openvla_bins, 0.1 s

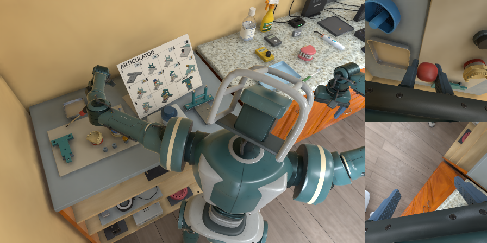R 551 -38 1072, -1 60 80, -97 -20 15, 110. L -454 -75 1347, -39 71 59, 48 70 -53, 32. Base. Camera 1119, 1 -60 -80

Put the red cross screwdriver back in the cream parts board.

128 128 128 128 128 128 255 131 133 138 132 133 124 67 128 128 128
